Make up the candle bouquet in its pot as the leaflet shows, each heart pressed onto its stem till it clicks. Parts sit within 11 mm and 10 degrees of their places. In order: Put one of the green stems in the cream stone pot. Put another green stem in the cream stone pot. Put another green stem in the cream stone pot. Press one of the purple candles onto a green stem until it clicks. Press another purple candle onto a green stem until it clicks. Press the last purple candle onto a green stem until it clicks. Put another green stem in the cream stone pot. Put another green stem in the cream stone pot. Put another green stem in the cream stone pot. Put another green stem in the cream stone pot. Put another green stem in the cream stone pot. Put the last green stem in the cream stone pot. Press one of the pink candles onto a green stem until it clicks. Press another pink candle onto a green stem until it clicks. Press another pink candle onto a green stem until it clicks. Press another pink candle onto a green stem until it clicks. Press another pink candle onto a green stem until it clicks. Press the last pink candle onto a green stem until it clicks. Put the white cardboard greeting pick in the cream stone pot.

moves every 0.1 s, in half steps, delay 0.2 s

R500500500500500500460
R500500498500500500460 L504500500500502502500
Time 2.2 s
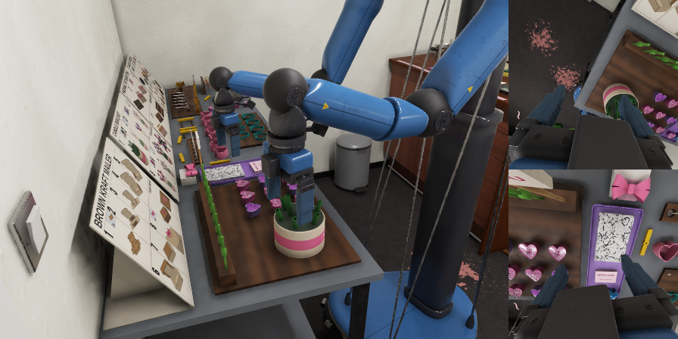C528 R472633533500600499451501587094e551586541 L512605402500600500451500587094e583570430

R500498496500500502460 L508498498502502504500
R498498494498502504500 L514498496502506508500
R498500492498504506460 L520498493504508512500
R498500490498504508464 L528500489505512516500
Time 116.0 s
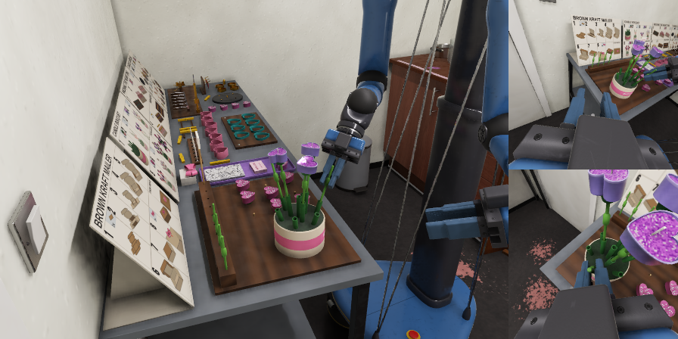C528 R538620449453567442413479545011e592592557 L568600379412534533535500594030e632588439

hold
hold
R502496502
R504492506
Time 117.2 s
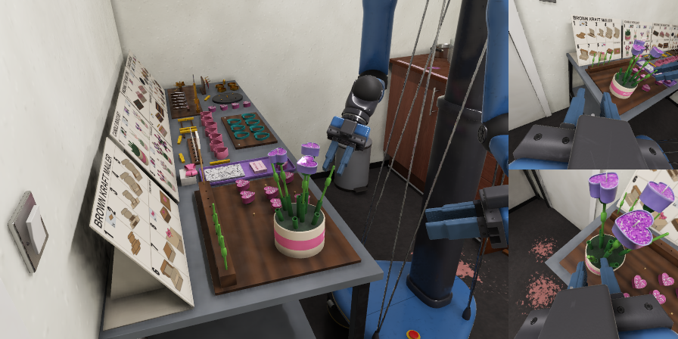C528 R543614455454568443413479545026e595593563 L568600379412534533535500594030e632588439

hold
hold
R496500506500500500505
R490502512
R481506521500500498500
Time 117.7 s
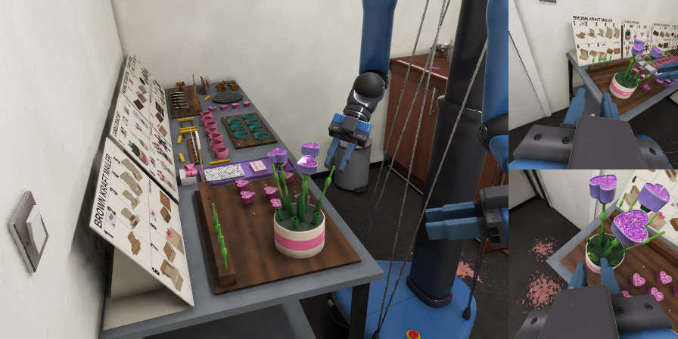C528 R543613456454568443413479545026e595593563 L568600379412534533535500594030e632588439

R471510531500500496500
R461512539500502494505
R453512542498502492497
R443512540498502492500
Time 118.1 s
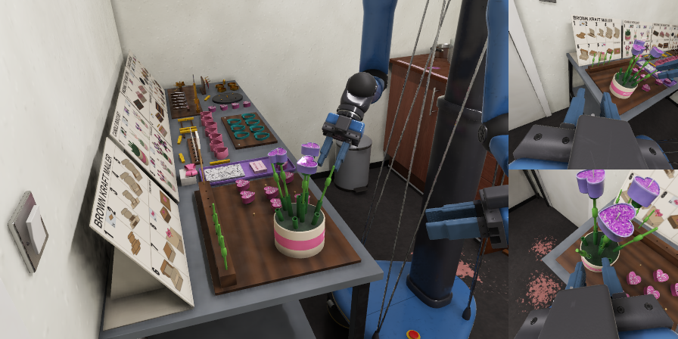C528 R538615461455569443413481545031e596593566 L568600379412534533535500594030e632588439

R437512538498502492500
R433510532498502492507
R429508526498502492500
R427506517498504492500
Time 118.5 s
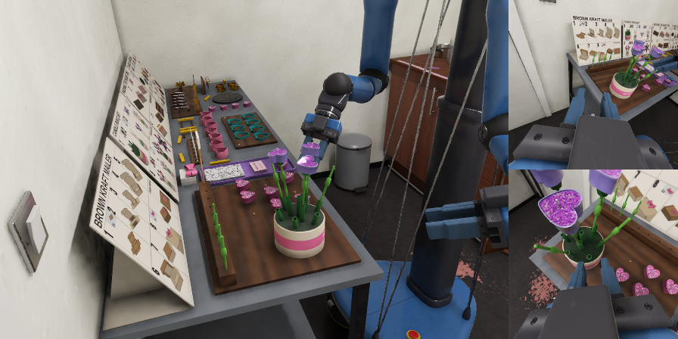C528 R525617470459570442412488546028e595593566 L568600379412534533535500594030e632588439

R424506511498504492500
R426506503498504492500
R426506497498504494500
R426506489498504494500
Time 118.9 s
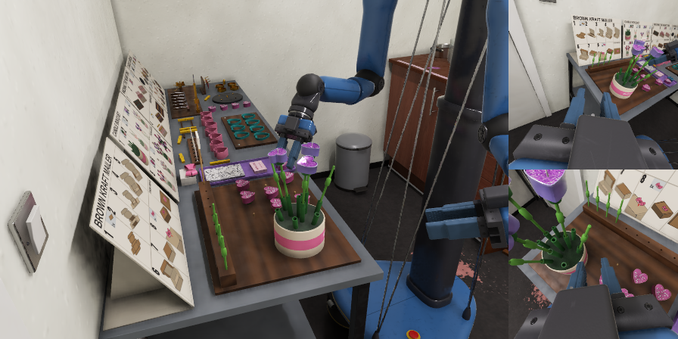C528 R508619474463572441413494548028e587592560 L568600379412534533535500594030e632588439

R427508481498504494500
R431510472500504494500
R433514466500506496500
R439516458500506498500
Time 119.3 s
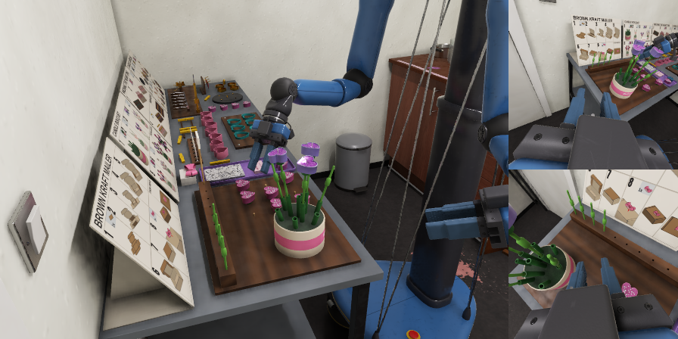C528 R492621470465572441414499551028e575589551 L568600379412534533535500594030e632588439

R446518456500506498500
R454520452502506498500
R462522451502506500500
R473524459
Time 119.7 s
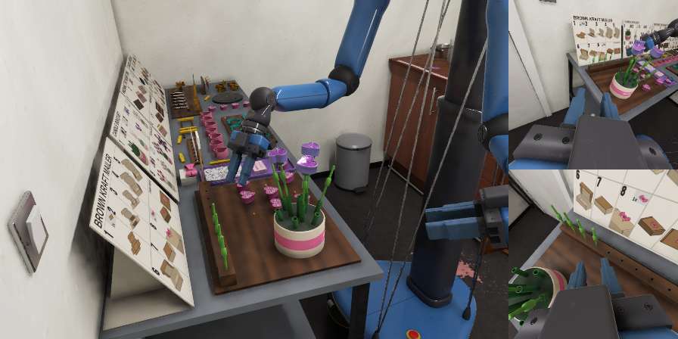C528 R479625461464573442416502554028e562582541 L568600379412534533535500594030e632588439

R481526469502502500500
R487522478
R494514488
R498506496
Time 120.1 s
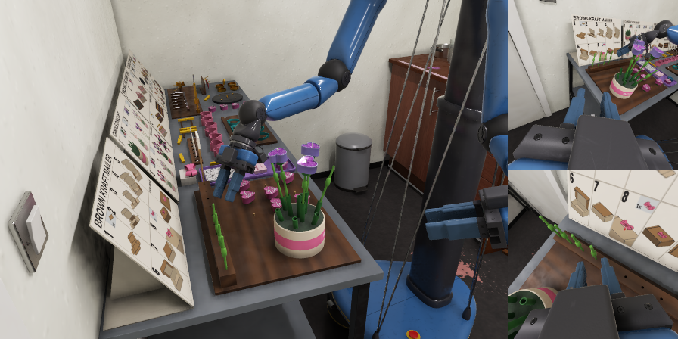C528 R472631452463574444417501556028e556576534 L568600379412534533535500594030e632588439

hold
hold
R502500500
hold
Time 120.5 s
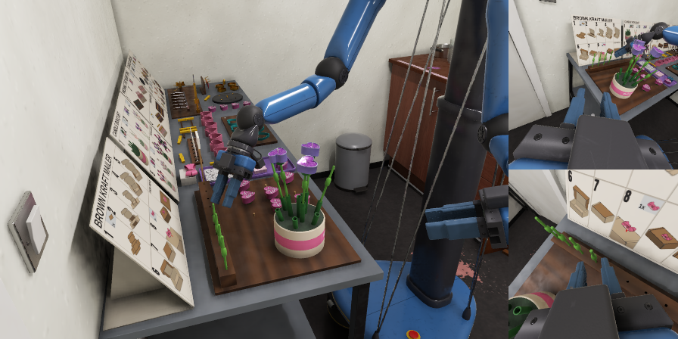C528 R472632451463574444417501556028e555576534 L568600379412534533535500594030e632588439

hold
R498504498
R494510494
R490518486
R487526482
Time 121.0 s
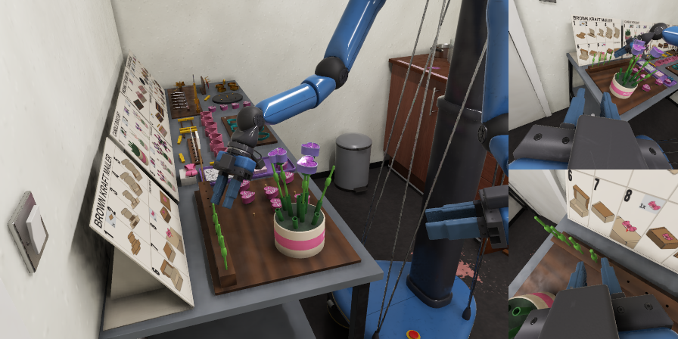C528 R471633450463574444417501557028e554575533 L568600379412534533535500594030e632588439

R485526480
R485524482
R490518486
R494512492
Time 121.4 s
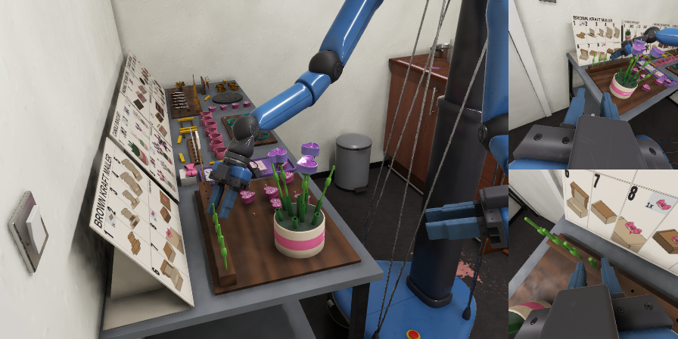C528 R468639446463574444417501556028e548567527 L568600379412534533535500594030e632588439

hold
hold
hold
R500500500500500500495
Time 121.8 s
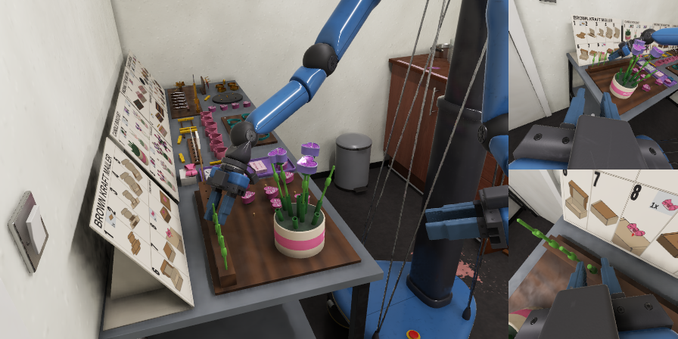C528 R467641445463574444417501556028e545563524 L568600379412534533535500594030e632588439

hold
hold
hold
R500498500500500500495
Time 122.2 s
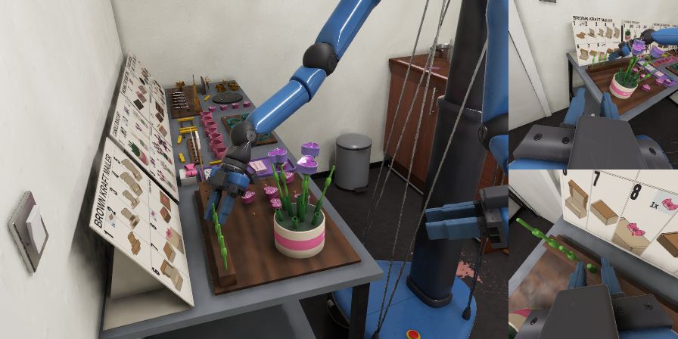C528 R467641445463574444417501556023e545563524 L568600379412534533535500594030e632588439

hold
R500500502500500500495
hold
R500500500500500500496
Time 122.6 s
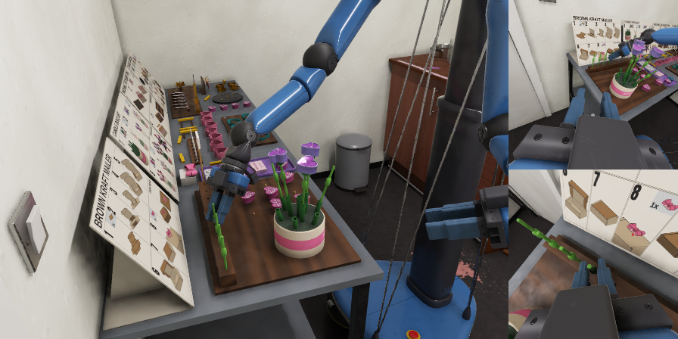C528 R467641445463574444417501556013e545563524 L568600379412534533535500594030e632588439

hold
hold
hold
R500492500500500500497
R502482500
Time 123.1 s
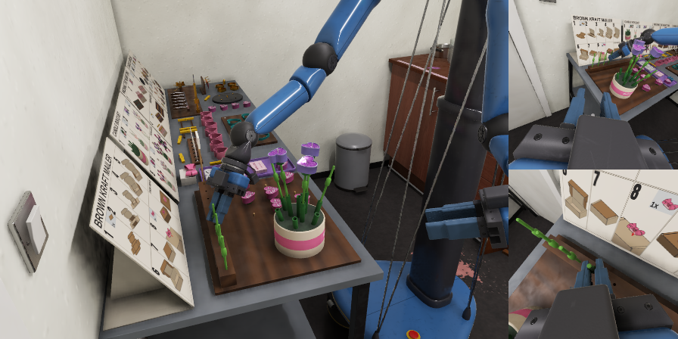C528 R467641445463574444417501556011e545563524 L568600379412534533535500594030e632588439

R502472500
R502464500
R500458500
R502456502
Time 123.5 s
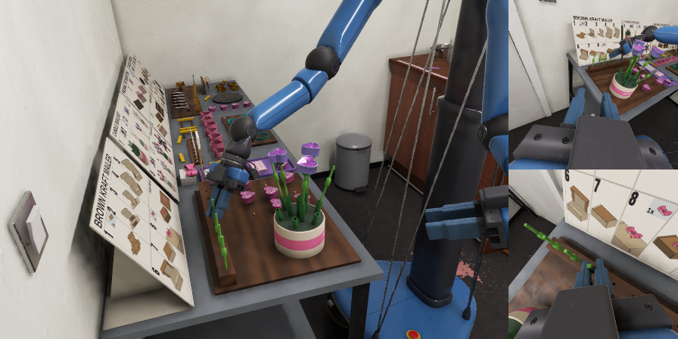C528 R467635445463574445417501556011e548567526 L568600379412534533535500594030e632588439

R506458508498498500500
R513460518498496502500
R527470535498492502500
R542482551496488502500
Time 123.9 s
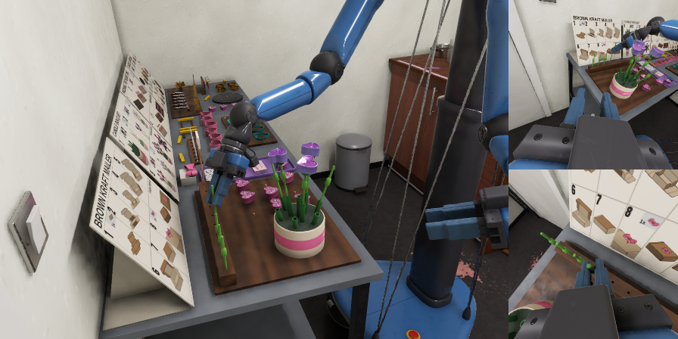C528 R469626447463574444417501555011e552572531 L568600379412534533535500594030e632588439

R550488554494486502500
R552488554494486502500
R554490552494486502500
R556490548492484502500
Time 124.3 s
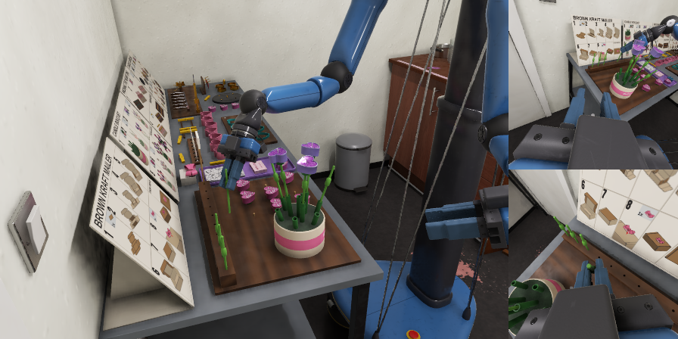C528 R479622459468571438412501547011e563583542 L568600379412534533535500594030e632588439

R559486542492484504500
R561484540492484504500
R567482532490484504500
R573480523490484504500
